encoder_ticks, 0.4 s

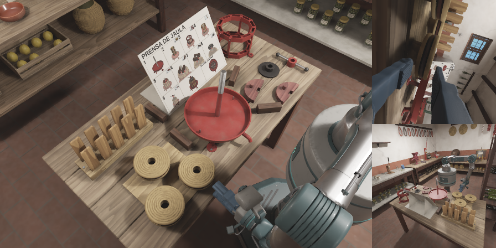R joints -84 79 114 -87 85 -77, 314 317 86, 98 -18 -7, 7 -1 100, 41. Torso joints 255. Base. Camera 171 669 1029, 35 -43 -83, -79 -62 -1
1097,2947,3344,1056,3015,1173,41,255,0,0,2048

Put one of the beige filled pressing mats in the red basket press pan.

1152,2970,3313,1006,3042,1166,41,255,0,0,2048
